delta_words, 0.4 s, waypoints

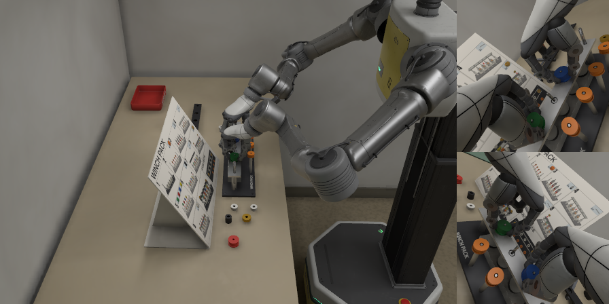R 22 888 1296, -6 100 0, -88 -5 -48, 18, tips 15 32 134, 26 63 135, 7 68 135, -11 46 60. L 19 889 1188, -7 100 -2, 85 5 -52, 19, tips 15 -31 135, 26 -66 135, 6 -67 135, -11 -47 60. Base. Camera 988, 0 59 81, 100 0 0

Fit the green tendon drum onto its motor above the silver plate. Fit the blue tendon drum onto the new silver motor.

R down 8 tipaway 0 open 2t500499500i500501500m500501500r500500500 L down 7 near 1 tipaway 0 open 2t500501500i500499500m500499500r500500500 B500500500
